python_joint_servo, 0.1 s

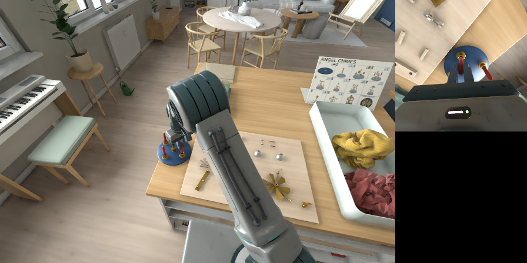R joints -47 45 -14 95 14 42 -18, 496 330 106, 0 -1 -100, -70 71 0, 11. Torso joints 613. Base. Head 10 48. Camera 1 164 782, 66 12 -74, 17 -99 0
arm.servo_j([-0.817, 0.784, -0.240, 1.662, 0.251, 0.734, -0.322])
arm.gripper.move(0.011)
torso.move(0.613)
base.move(0.000, 0.000, 0.000)
head.move(0.173, 0.839)

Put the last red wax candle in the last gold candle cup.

arm.servo_j([-0.815, 0.793, -0.236, 1.662, 0.253, 0.723, -0.323])
arm.gripper.move(0.000)
